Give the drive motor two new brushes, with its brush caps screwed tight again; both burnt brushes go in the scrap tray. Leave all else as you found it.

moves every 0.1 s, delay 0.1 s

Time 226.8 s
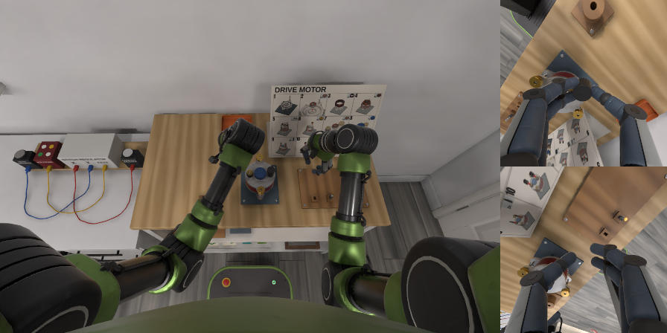C562 R554679347500600500566500425020t500481645i512518646m488518647e557655254 L488680348501600497434503575016t500518644i512485645m488484646e458652267 E500562

R537500498500522500500 L521500500500489501500
R537500498500522500500 L521501499500490501500
R536499497500522499500 L520503498500490500500
R531499497500520499500 L516506498500493500500
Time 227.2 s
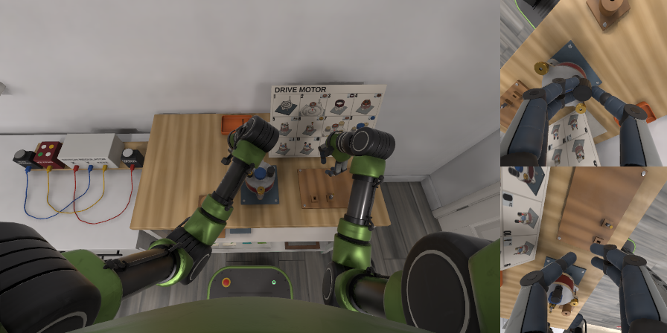C562 R568679347499600499542500409020t500481645i512518646m488518647e558655253 L496680348500600497424502565016t500518644i512485645m488484646e463650272 E500562

R526500497500516499500 L511508499500495500500
R519500498500512499500 L506508499
R512500499500508499500 L502507499
R506499499
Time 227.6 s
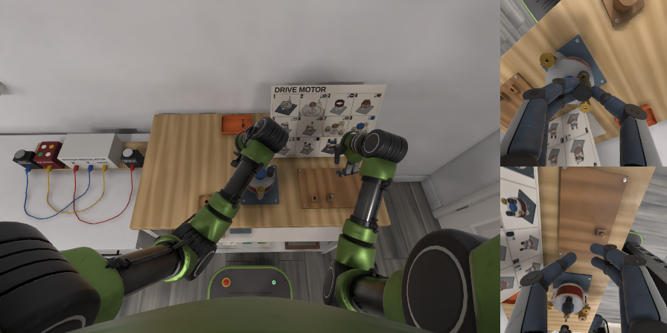C562 R576679346500600499526499403020t500481645i512518646m488518647e558655253 L500683348500600497420502560016t500518644i512485645m488484646e464650273 E500562

R502499499
hold
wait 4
R498499499
L498499499
